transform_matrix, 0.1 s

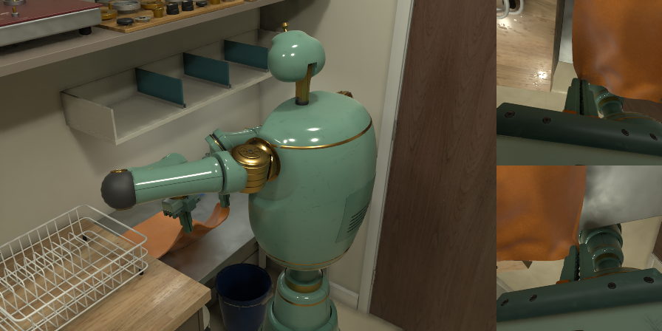R 272 68 1032, -14 7 -99, 0 -100 -7, 4. L 271 244 1034, -13 -7 -99, 0 -100 7, 2. Base. Camera -634 1103 1919, 54 -69 -48, -79 -61 -1
right matrix: 0.990 0.002 -0.138 0.272 0.012 -0.997 0.073 0.068 -0.137 -0.074 -0.988 1.032; gripper: 0.004
left matrix: 0.991 0.000 -0.132 0.271 -0.010 -0.997 -0.074 0.244 -0.131 0.074 -0.989 1.034; gripper: 0.002
base: 0.000 0.000 0.000

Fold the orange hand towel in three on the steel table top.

right matrix: 0.990 0.002 -0.138 0.273 0.012 -0.997 0.073 0.069 -0.138 -0.074 -0.988 1.037; gripper: 0.005
left matrix: 0.991 0.000 -0.131 0.271 -0.010 -0.997 -0.072 0.244 -0.131 0.073 -0.989 1.038; gripper: 0.000
